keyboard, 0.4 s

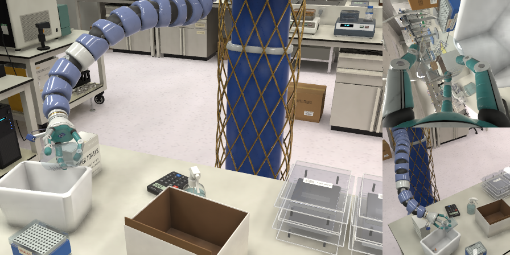R -375 562 1006, 33 40 -85, 49 70 52, 66, tips 0 -65 151, 23 18 149, -23 18 149. Camera 774, -1 42 91, 100 1 0

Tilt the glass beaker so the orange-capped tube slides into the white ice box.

> a14 r18 s7 k10 q15 j31 x15
